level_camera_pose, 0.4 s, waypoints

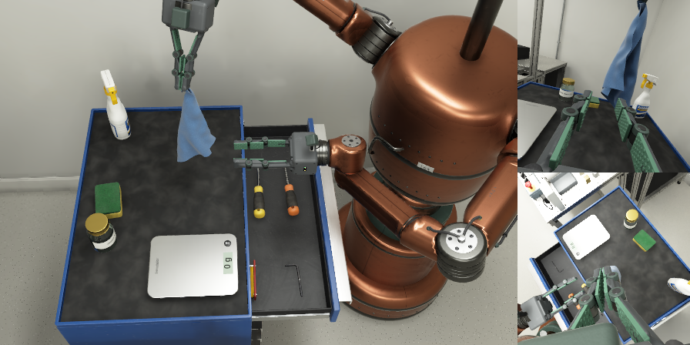R -146 863 867, -12 91 -40, -95 0 30, 2. L -15 1080 837, -100 3 0, 0 0 100, 44. Camera 1369, 2 81 59, 100 -2 0
R463716467488591460405500530002 L496770459400503500500500600044

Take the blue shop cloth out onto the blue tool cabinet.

R464716467488591459405500530000 L493766473412503452452500588044
